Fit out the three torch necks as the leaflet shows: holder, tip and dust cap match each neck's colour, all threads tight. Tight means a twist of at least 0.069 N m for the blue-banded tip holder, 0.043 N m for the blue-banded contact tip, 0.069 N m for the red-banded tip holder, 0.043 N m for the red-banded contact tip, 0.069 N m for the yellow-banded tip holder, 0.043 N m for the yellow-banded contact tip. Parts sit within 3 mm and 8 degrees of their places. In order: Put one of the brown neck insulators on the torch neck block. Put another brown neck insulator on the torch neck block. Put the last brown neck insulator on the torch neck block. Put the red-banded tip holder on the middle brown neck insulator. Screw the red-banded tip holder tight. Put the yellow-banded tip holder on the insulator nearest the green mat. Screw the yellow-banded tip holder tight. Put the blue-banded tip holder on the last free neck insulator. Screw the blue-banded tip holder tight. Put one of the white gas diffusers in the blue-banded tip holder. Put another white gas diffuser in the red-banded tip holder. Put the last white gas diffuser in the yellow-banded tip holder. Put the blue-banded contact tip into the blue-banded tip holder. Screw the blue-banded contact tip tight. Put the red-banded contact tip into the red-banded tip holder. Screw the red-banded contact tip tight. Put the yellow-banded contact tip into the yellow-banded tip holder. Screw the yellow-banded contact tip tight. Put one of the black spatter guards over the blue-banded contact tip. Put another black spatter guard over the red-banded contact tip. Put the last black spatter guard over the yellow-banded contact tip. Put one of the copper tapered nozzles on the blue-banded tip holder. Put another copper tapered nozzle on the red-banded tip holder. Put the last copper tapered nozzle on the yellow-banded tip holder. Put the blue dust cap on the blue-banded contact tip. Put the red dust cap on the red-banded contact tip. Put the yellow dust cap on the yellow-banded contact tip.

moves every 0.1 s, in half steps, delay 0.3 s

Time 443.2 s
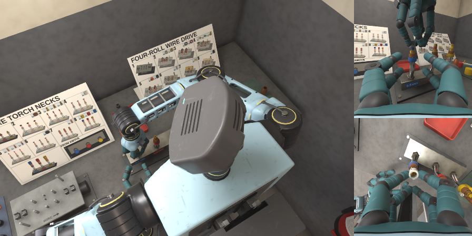C560 R459734348499600500558500581013t518487630i519516630m481504630r481493630e527681384 L458746334490478597599500511042t519529631i519470632m481471631r481529631e412705265

R502506499
R502506499
R503506501
R503506501
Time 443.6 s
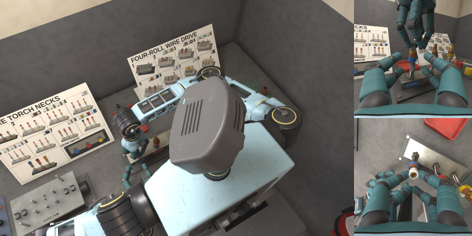C560 R459736348500600500559500581013t518487630i519516630m481504630r481493630e527682384 L458746334490478597599500511042t519529631i519470632m481471631r481529631e412705265

R503506501
R502500499
R502498499
hold
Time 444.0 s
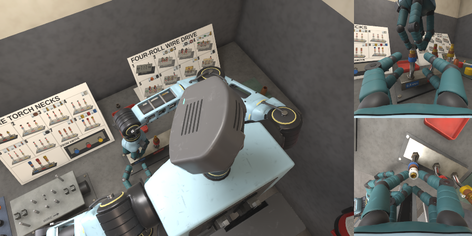C560 R459736348499600500559500581012t518487630i519516630m481504630r481493630e527682384 L458746334490478597599500511042t519529631i519470632m481471631r481529631e412705265

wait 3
Rt500507498
Rt500503499i500493498m500494498r500506498
Rt500499500i500501500m500501500r500499500
Rt500498500i500503500m500502500r500497500
Rt500496500i500504500m500504500r500496500
Rt500492500i500508500m500514500r500489500
Rm500514500r500489500
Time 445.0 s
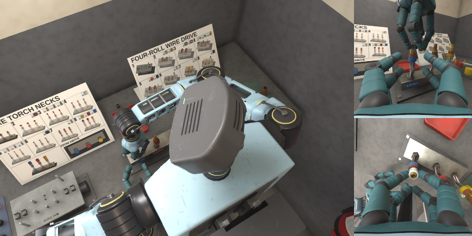C560 R459736348499600500559500581016t518485631i519518631m481506630r481491631e527682384 L458746334490478597599500511042t519529631i519470632m481471631r481529631e412705265

Rt500496500i500502500m500512500
Ri500498500r500495500
hold
hold
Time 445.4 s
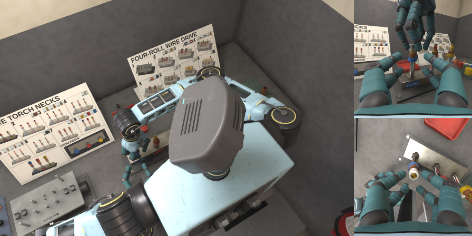C560 R459736348500600500559500581030t518478631i519524631m481518630r481481630e527682384 L458746334490478597599500511042t519529631i519470632m481471631r481529631e412705265

R504492498
R504482498
R504464500
R511450504
R531446515497506497500
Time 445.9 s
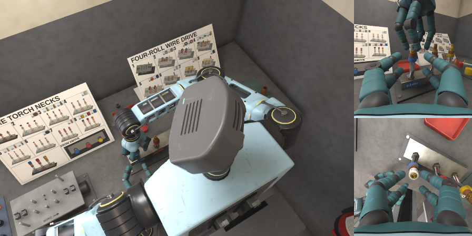C560 R459736348499600500558500581027t518478631i519521631m481521630r481479631e527682384 L458746334490478597599500511042t519529631i519470632m481471631r481529631e412705265

R557450530493514494500
R587466545488522492500
R607482555488524492500
R621492562487526490500
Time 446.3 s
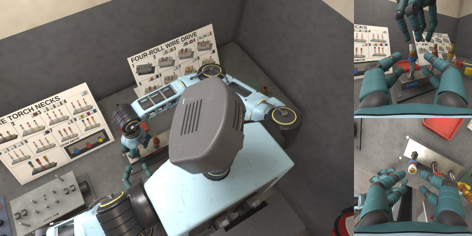C560 R463728350500600499561501580027t518478631i519521631m481521630r481479631e530679387 L458746334490478597599500511042t519529631i519470632m481471631r481529631e412705265

R629496564487524490500
R629498565486526489500
R627500564486526489500
R625502565486526489500t500504499i500494499m500495499r500505499
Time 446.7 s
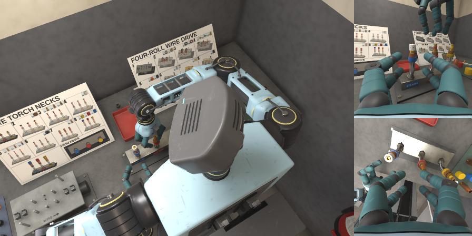C560 R478725358503600493570503572027t518478631i519521631m481521630r481479631e547680396 L458746334490478597599500511042t519529631i519470632m481471631r481529631e412705265

R626504567487524490500t501500500i500500501m500500501r500500501
R627516564487524490500t500503499i500495499m500495499r500505499
R625528561487524490500t500499501i500502501m500502501r500498501
R621542561486524489500
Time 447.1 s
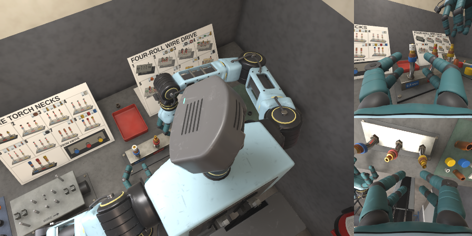C560 R498725368505599485579505561023t518480630i519519630m481519630r481480630e570681400 L458746334490478597599500511042t519529631i519470632m481471631r481529631e411705265

R617550562486526489500m500503501
R617552562486526489500i500502500
R617550562487526490500
R620548563490524491500
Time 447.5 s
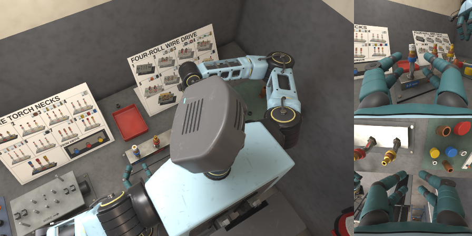C560 R517730378507597476587506549024t519479631i519520631m481520631r481480631e591681396 L458746334490478597599500511042t519529631i519470632m481471631r481529631e411705265

R620548563490524491500
R617550562489524490500
R612554560487524490500
R590568550489524490500
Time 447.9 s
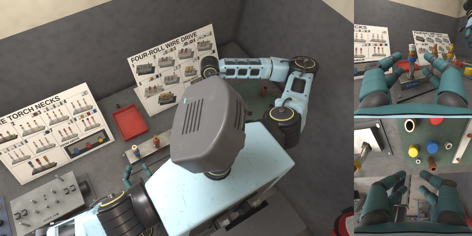C560 R536738388508594468593504535026t519479631i519521631m481521631r481479631e607679389 L458746334490478597599500511042t519529631i519470632m481471631r481529631e411705265

R566582536490524491500
R539586518
R520582506497510497500
R508564499
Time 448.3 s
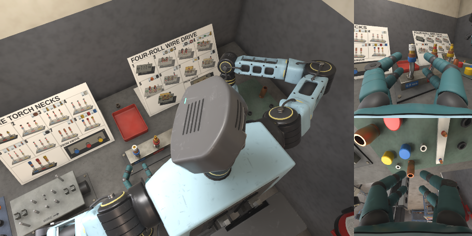C560 R553747397507591460597502522026t519479631i519521631m481521631r481479631e613678384 L458746334490478597599500511042t519529631i519470632m481471631r481529631e411705265

R503546497
R501526497502500499500
hold
hold
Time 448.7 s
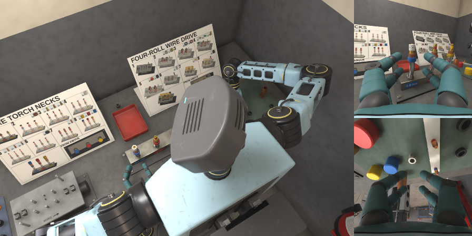C560 R556761399507590457599501516026t519479631i519521631m481521631r481479631e612682385 L458746334490478597599500511042t519529631i519470632m481471631r481529631e411705265

hold
hold
hold
hold
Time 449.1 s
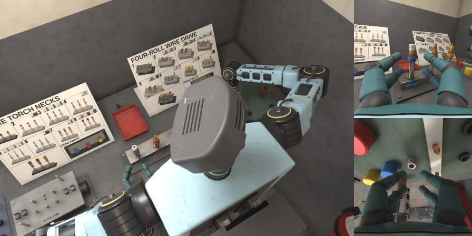C560 R556762399507590457599500516026t519479631i519521631m481521631r481479631e611682385 L458746334490478597599500511042t519529631i519470632m481471631r481529631e412705265

R498498496
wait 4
R499502498
R498506496
R496512495
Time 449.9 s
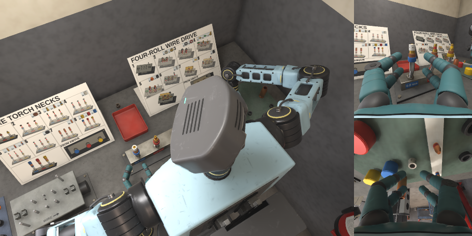C560 R556762399507590457599500516026t519479631i519521631m481521631r481479631e611682385 L458746334490478597599500511042t519529631i519470632m481471631r481529631e412705265

R496514495
R496516495
R498516496
R498516496
R499514498
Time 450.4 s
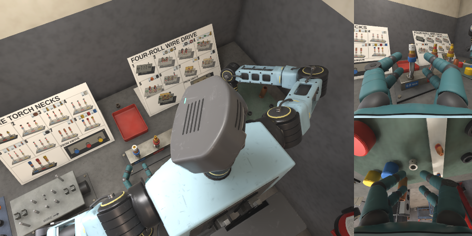C560 R555764399507590457599500516026t519479631i519521631m481521631r481479631e610683385 L458746334490478597599500511042t519529631i519470632m481471631r481529631e412705265

R499514498
R499514498
R501514497
R502512499
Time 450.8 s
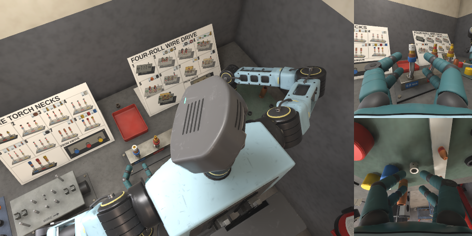C560 R555767398507590457599500516026t519479631i519521631m481521631r481479631e610684385 L458746334490478597599500511042t519529631i519470632m481471631r481529631e412705265

R502510499
hold
hold
hold
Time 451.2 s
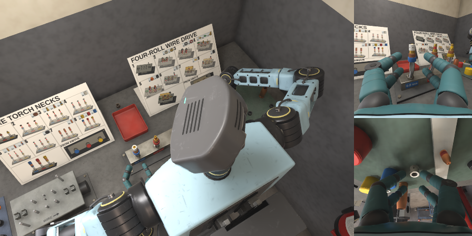C560 R555769398507590457599500516026t519479631i519521631m481521631r481479631e609685385 L458746334490478597599500511042t519529631i519470632m481471631r481529631e412705265

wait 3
R501498497
hold
Rt500506500i500495500m500495500r500505500
hold
Rt500506500m500495500r500505500
Rt500506500i500495500m500495500r500505500
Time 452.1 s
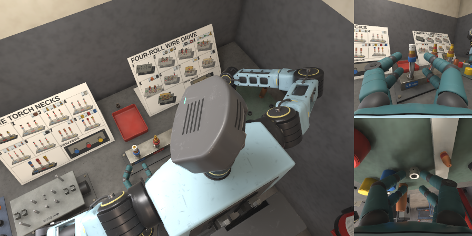C560 R555770398507590457599500516026t519479631i519521631m481521631r481479631e609685385 L458746334490478597599500511042t519529631i519470632m481471631r481529631e412705265

Rt500501500i500499500m500495500r500505500
Rm500495500r500505500
Rm500495500r500505500
Rm500495500r500505500
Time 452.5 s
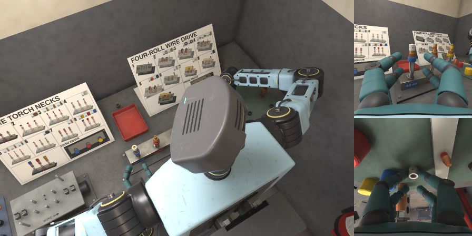C560 R555770398507590457599500516015t519486632i519517632m481514631r481486631e609685385 L458746334490478597599500511042t519529631i519470632m481471631r481529631e412705265

Rm500495500r500505500
Rm500495500r500505500
Rt500504498i500495498m500497498r500503498
Rt500508497i500490496m500492496r500508496
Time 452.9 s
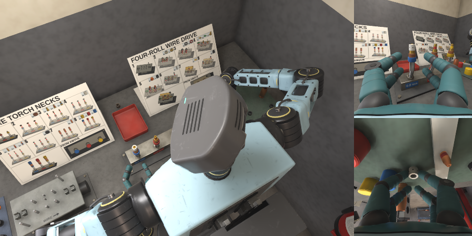C560 R555770398507590457599500516016t519485632i519518631m481509631r481491631e609685385 L458746334490478597599500511042t519529631i519470632m481471631r481529631e412705265

Rt500511496i500484494m500488493r500512493
Rm500488493r500513493
Rm500488494r500512494
hold
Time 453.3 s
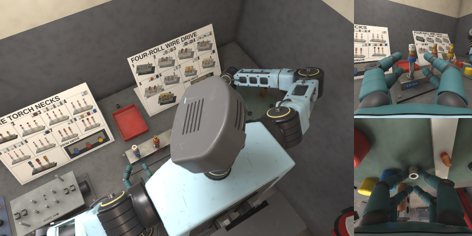C560 R555770398507590457599500516014t519487631i519517631m481506630r481494630e609685385 L458746334490478597599500511042t519529631i519470632m481471631r481529631e412705265

hold
R501494497
R501486497
R501470497
R502454495
R500430496
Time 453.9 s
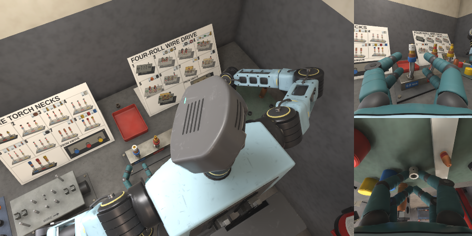C560 R555769398507590457599500516013t519487631i519516631m481506630r481494630e609685385 L458746334490478597599500511042t519529631i519470632m481471631r481529631e412705265

R498410496500498500500
R492394492500492500500
R481386487500486500500
R457392473497482499500
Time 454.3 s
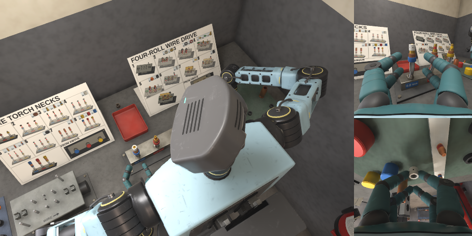C560 R555761398507590458599500516013t519487631i519516631m481506630r481494630e612681384 L458746334490478597599500511042t519529631i519470632m481471631r481529631e412705265

R433406462497480499500e465492529
R409424448497478499500
R394436442497476499500
R386444441497476499500
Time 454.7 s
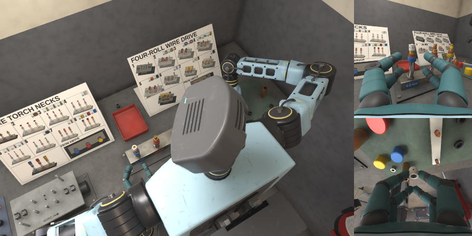C560 R551744396509591459597500523013t519487631i519516631m481506630r481494630e612678385 L458746334490478597599500511042t519529631i519470632m481471631r481529631e412705265

R385448442500478500500
R386450441500478500500
R388450438498478501500e382506539
R387454436498478501500e374486536
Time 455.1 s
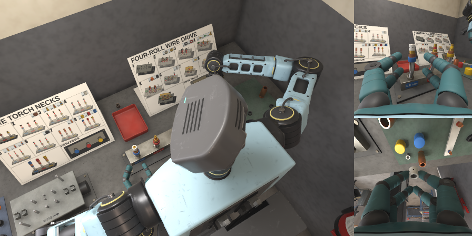C560 R532733386516590460593500537013t519487631i519516631m481506630r481494630e598680393 L458746334490478597599500511042t519529631i519470632m481471631r481529631e412705265

R385460437498478501500e369468529
R383472438500478500500e364464518
R383484438500480500500e363474506
R382496436501480502500
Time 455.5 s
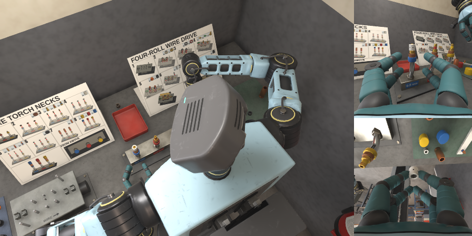C560 R516726378521590461588500547013t519487631i519516631m481506630r481494630e578680399 L458746334489478597599500511042t519529631i519470632m481471631r481529631e412705265

R381502434499480503500
R388504438499478503500
R399506444499480503500e382490460
R417514456501484502500e405482463
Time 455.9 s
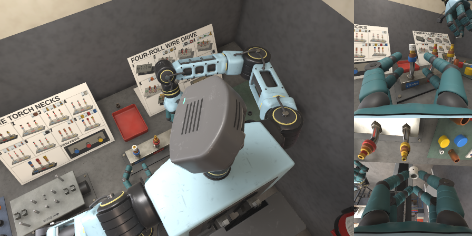C560 R495724367527590465581499558013t519487631i519516631m481506630r481494630e555677399 L458746334489478597599500511042t519529631i519470632m481471631r481529631e411705265

R435520467e429484468
R461524480
R483522490
R497516497
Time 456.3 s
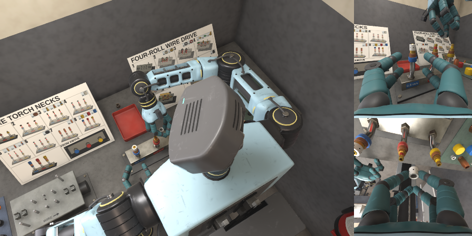C560 R480725359531589467575499566013t519487631i519516631m481506630r481494630e538675393 L458746334490478597599500511042t519529631i519470632m481471631r481529631e412705265

hold
hold
hold
hold
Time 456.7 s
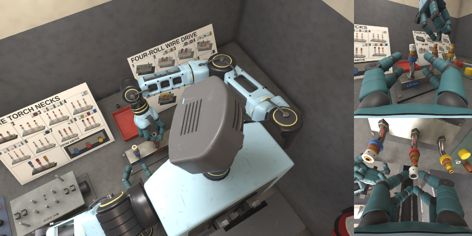C560 R477728358530590467575499566013t519487631i519516631m481506630r481494630e535675392 L458746334490478597599500511042t519529631i519470632m481471631r481529631e412705265

hold
hold
R506500499
hold
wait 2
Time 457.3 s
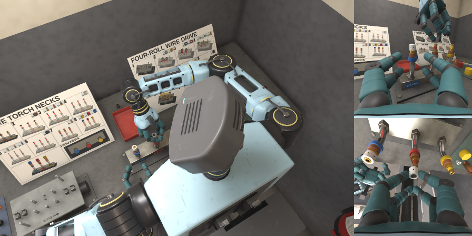C560 R477729358530590467575500566013t519487631i519516631m481506630r481494630e536675392 L458746334490478597599500511042t519529631i519470632m481471631r481529631e412705265

Rt500508497i500484494
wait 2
R503500501
hold
R502502504
hold
R503502503
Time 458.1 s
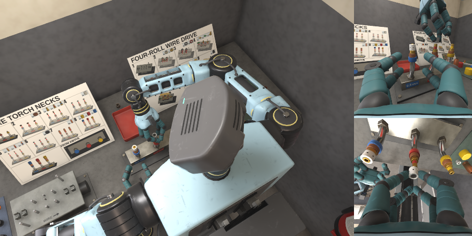C560 R477729358530590467575500566012t519487631i519516631m481506630r481494630e536675392 L458746334490478597599500511042t519529631i519470632m481471631r481529631e412705265

hold
hold
hold
hold
hold
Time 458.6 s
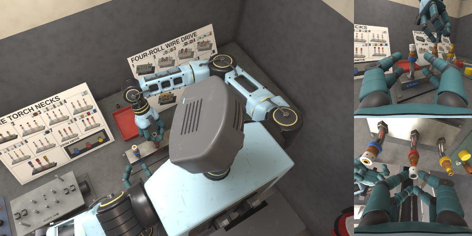C560 R477729359530590467575500566012t519487631i519516631m481506630r481494630e536676392 L458746334490478597599500511042t519529631i519470632m481471631r481529631e412705265

hold
hold
R504500500
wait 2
R503502501
hold
R503504501
R504504498
R504504498
hold
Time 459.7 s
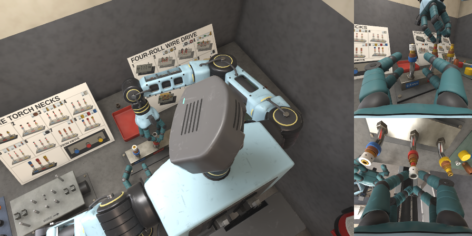C560 R477730359530590467575500566012t519487631i519516631m481506630r481494630e536676392 L458746334490478597599500511042t519529631i519470632m481471631r481529631e412705265

R502502499
R502504499
R504506498
R504506498
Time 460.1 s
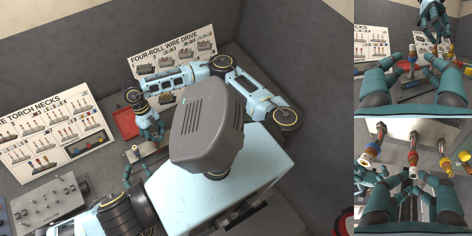C560 R478730359530590467575499566012t519487631i519516631m481506630r481494630e536676392 L458746334490478597599500511042t519529631i519470632m481471631r481529631e412705265

R504506500
R503506501
R504506500
R504506498
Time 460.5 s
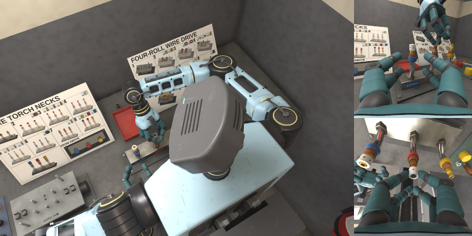C560 R478731359530590467575499566012t519487631i519516631m481506630r481494630e536677392 L458746334490478597599500511042t519529631i519470632m481471631r481529631e412705265

R502506499
R502506499
R502506499
R502506499
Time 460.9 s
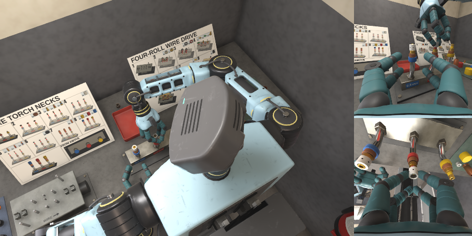C560 R478733359530590467575499566012t519487631i519516631m481506630r481494630e536677392 L458746334490478597599500511042t519529631i519470632m481471631r481529631e412705265

R502508499
R502508499
hold
R502504499
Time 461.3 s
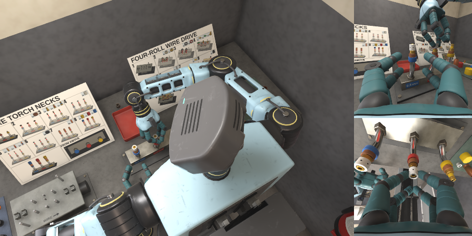C560 R478734359530590467575500566012t519487631i519516631m481506630r481494630e536678392 L458746334490478597599500511042t519529631i519470632m481471631r481529631e412705265

hold
R502498499
hold
hold
hold
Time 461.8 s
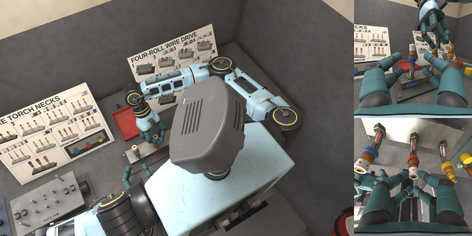C560 R478734359530590467575499566012t518487631i519516631m481506630r481494630e536678392 L458746334490478597599500511042t519529631i519470632m481471631r481529631e412705265

R504500498
hold
Rt500506498i500489496m500492496r500508496
Rt500502499i500497499m500498499r500502499
Rt500499500i500501500m500501500r500499500
Rt500497500i500503500m500503500r500497500
Rt500495500i500505500m500506500r500494500
Rt500492500i500508500m500512501r500488501
Rt500495500i500505500
Rt500498500i500499500m500508501r500492501
